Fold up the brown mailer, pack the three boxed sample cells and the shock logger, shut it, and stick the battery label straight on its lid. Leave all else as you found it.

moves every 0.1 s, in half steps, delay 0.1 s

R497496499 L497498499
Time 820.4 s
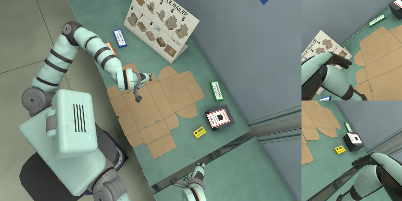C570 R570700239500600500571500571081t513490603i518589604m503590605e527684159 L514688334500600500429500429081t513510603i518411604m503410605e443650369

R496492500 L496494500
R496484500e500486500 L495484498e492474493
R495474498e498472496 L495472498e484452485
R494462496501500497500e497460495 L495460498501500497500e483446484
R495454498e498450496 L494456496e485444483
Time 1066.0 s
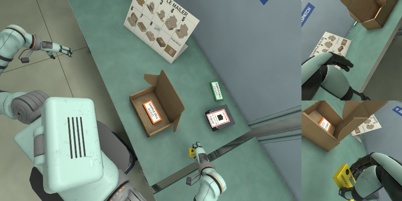C570 R579707259512599512497488599035t512516604i517563605m503563605e553703174 L415697372512598513403515482070t513502605i518420605m503420605e346689314

Re506504499 L497500499
hold
L499500498
Rt502520495i501487498
hold
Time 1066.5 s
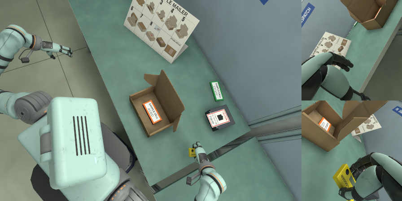C570 R579707259512599512497488599035t512516604i517563605m503563605e554704173 L415698372513598513403515482070t513502605i518420605m503420605e346689314

hold
L456494487497484499500
L412488478495468498500
L396486472496462495500
L395488470496462495500e496502407
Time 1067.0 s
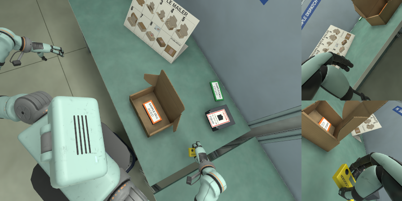C570 R579708260511599512497488599035t512516604i519563605m504563605e554704173 L403696369512598512407516467070t513502605i518420605m503420605e344689305

L396488472494462496500e500500411
L407488476495466498500e503494426
Rt503520495i499487497 L442492485496480500500e501492455
L480496494498492501500
L496498500
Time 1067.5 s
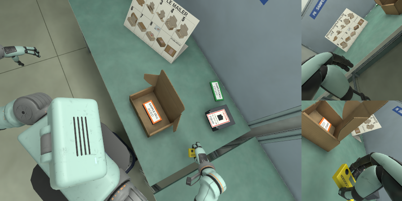C570 R579707259512599513497488599035t513516604i518563605m504563605e554704173 L382694363512599512420517443070t513502605i518420605m503420605e345689284

hold
hold
hold
B500500499
B499502495
B498504488
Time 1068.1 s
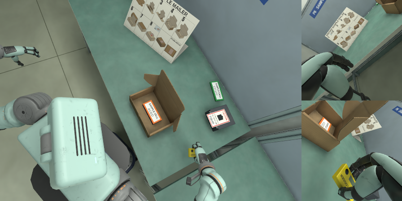C570 R579708259511599512498488599035t513516604i518563605m504563605e553704173 L382694363511599512419516443070t513502605i518420605m503420605e344689285

B497507482
B496509477
B495511471
B494513465
B493515460
